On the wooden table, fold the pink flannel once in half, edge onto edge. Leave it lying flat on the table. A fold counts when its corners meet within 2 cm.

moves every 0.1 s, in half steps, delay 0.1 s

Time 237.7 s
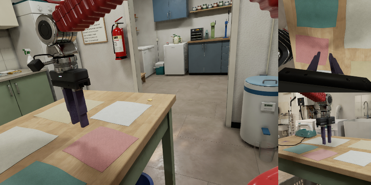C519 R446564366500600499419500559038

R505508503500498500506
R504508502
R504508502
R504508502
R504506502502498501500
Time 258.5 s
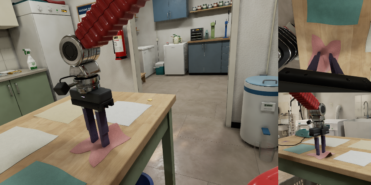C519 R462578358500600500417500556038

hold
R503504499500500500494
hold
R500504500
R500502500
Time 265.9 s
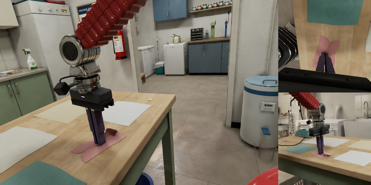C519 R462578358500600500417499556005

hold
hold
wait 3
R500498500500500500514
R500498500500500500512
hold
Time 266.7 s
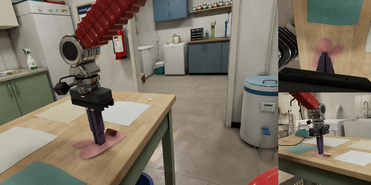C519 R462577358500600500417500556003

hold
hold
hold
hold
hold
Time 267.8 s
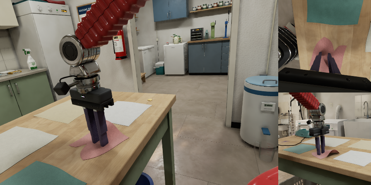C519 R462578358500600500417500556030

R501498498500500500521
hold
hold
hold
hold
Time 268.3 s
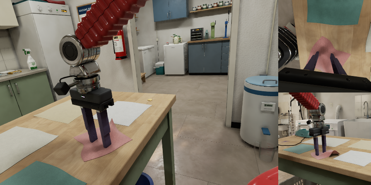C519 R462578358500600500417500556051

hold
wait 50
R500496500500500500506
R500492500500500500512
R500484500
R500476500500500500517
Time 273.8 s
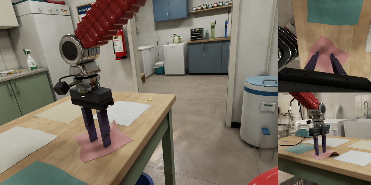C519 R462577358500600500417500556051

R501470498
R501466498500500500514
R501464498
R500470500
R500480500
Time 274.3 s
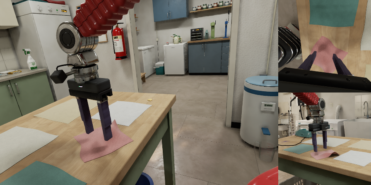C519 R462570358500600500417500556072

hold
hold
hold
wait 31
R504494505500504500500
R508492511500508500500
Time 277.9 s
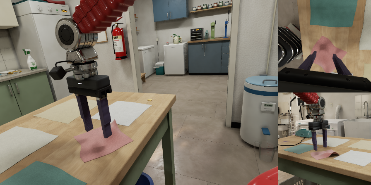C519 R462568358500600500417500556072

R514488516500512500500
R519488521500516500500
R521488524500518500500
R520492526500518500500
R521494524500518500500
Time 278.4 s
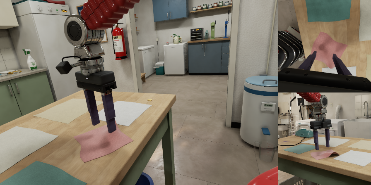C519 R466566363500600500425500566072

R520498526501518498500
R519500525501518498500
R517502524500518500500
R520502523500518500500
R521502524500518500500
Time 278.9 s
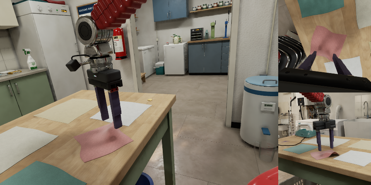C519 R471567370500600500437500578072

R518504518500514500500
R513504514500510500500
R505506507
R501510503
R499514497
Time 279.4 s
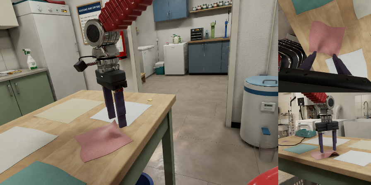C519 R474569374500600500445500583072

R501516498
R501516498
R501516498
R501514498
R501512498
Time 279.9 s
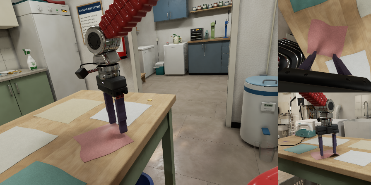C519 R474574373500600500444500583072

R501506498
hold
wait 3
R500500500
R500504500
R500506500
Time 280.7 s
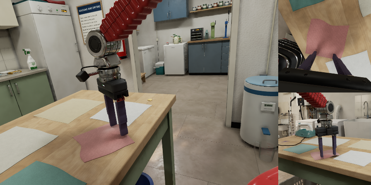C519 R474576373500600500444500583072

R501504498
R501504498
R500506500
R500506500
R500498500
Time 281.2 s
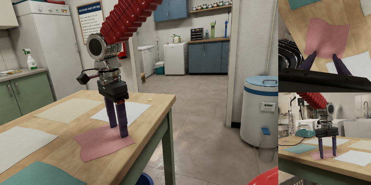C519 R474578373500600500444500583072

hold
hold
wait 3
R501490498
R501482498500502500495
R494480495500502500496
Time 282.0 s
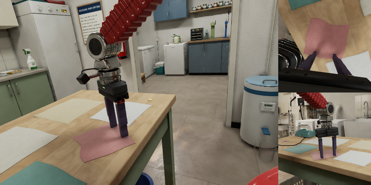C519 R474577373500600500444500583072

R487484491
R477486484500502500500
R470486480500504500500
R467488477500504500500
R467492477500504500500
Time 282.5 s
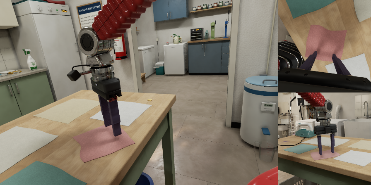C519 R470574370500600500446500584068

R469498477500504500500
R469502477500504500500
R468506475500506500500
R467506477
R474506480499504502500
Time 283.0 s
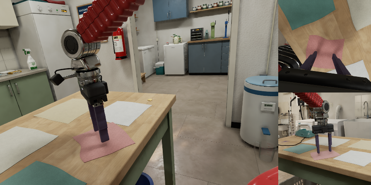C519 R461574364501600500450500587068

R482504486
R490502493
R497498496500500500500
hold
hold
R500498500
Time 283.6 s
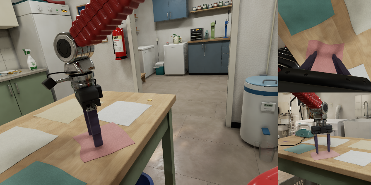C519 R457576361500600500451500587068

R498500499
R498504499
R499504497
R501506498
R501506498
R501506498
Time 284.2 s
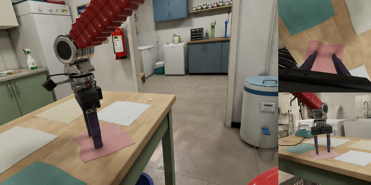C519 R457577361500600500451500587068

R502506501
R500498500
hold
hold
hold
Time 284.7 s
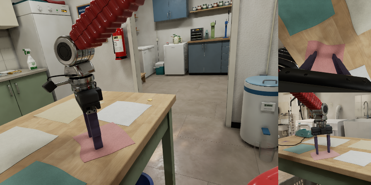C519 R457578361500600500451500587068

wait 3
R501500498
hold
R503502499
hold
R504502497500498500500
R506502496500494500500
R507502495500492500500
R510502494500490500500
R511502492501488498500
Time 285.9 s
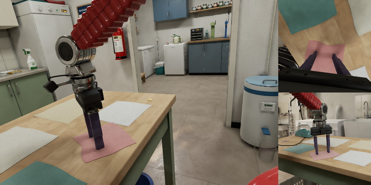C519 R458578361500600500449500586068

R512502490501486498504
R513502491500484500500
R513502491500484500500
R513502491498486499500
R512502490500486500500
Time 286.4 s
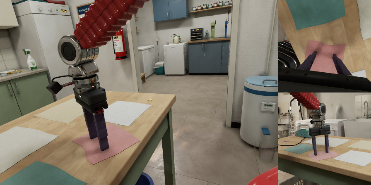C519 R460578359500600500439500579072

R513502491500486500500
R514502489501484498504
R513500491501484498500
R512502490500486500500
R512502490500486500500
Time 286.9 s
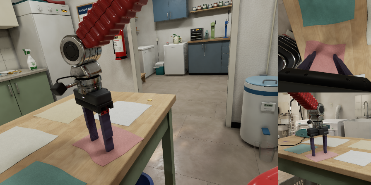C519 R463578357500600500428500570076

R513502491498486499500
R513502491500486500500
R513500491500486500505
R513502491500484500500
R513502493500484500500
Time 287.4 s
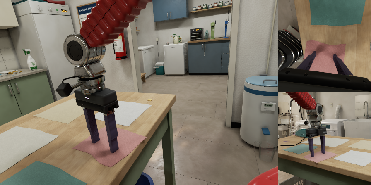C519 R466578354500600500420500561075

R513502491501486498500
R513502491501486498500
R513500491500486500500
R513500491500486500500
R512502490498486499500
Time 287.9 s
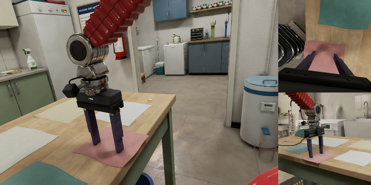C519 R469578352500600500413500550080

R511502492498486499500
R511502492500488500500
R510502494500490500500
R507500495500492500500
hold
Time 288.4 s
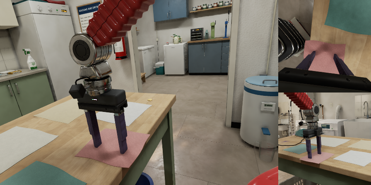C519 R471578351500600500409500541080

hold
R503500499
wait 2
R497490496500496500500
R496480494500494500500
R496476495501494503500
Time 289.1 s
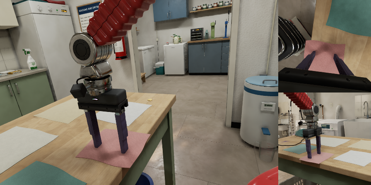C519 R471577350500600500408500538081

R501480498503498504503
R507482499504500506500
R516482499504500511495
R524482501505500516500
R531482500506500519488
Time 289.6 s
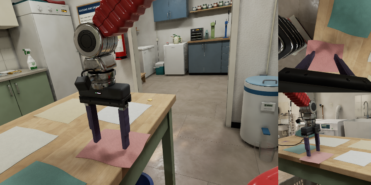C519 R473572350494600502407493537084

R537484498508500520500
R539486498508500520496
R538490495508500520500
R536492496509500518497
R535494493507500517500
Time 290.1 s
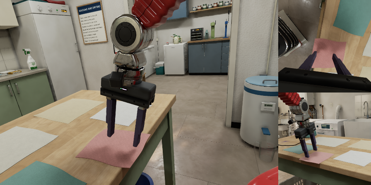C519 R481570349478597508410476536070

R533496492507500517497
R530498493507500517500
R523498494506500514500
R514502498504500513500
R508508502504500511496
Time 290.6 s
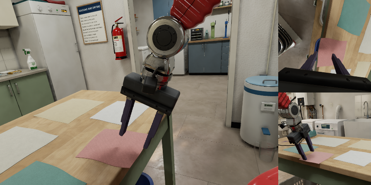C519 R490570347462591515415460534064

R505514503503500508500
R502516501502500505500
R500516500
R496514500
R495514502
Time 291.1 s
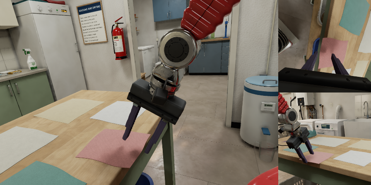C519 R490574348457589517417454533060

R492512503
R491510504
R489508504
R494506504
hold
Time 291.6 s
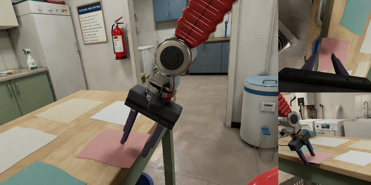C519 R488578349457589517417454533060

R500496500
hold
hold
R495498502
R490498502
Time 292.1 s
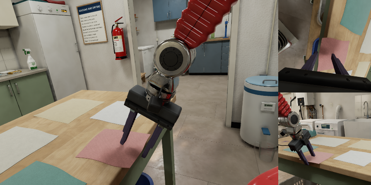C519 R488578349457589517417454533060

R489494504
R492490503
R495488502
R495486502502500501495
R497484501
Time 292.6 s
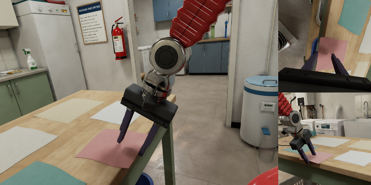C519 R486577350458589517417454533060

R497486501500500500488
R500486500
R502486501500500500480
R503486499
R500488500500500500490
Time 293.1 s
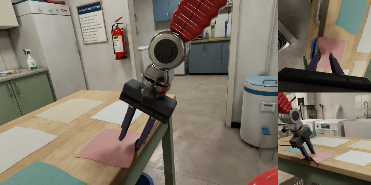C519 R485574350457589517418454533042

R500490500
R500490500500500500492
hold
R501492498500500500492
R504494497
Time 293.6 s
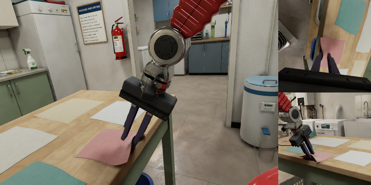C519 R485572350457589517418454533024

R506496496500500500493
R508500497
R508500497500500500492
R507500499
R505500498
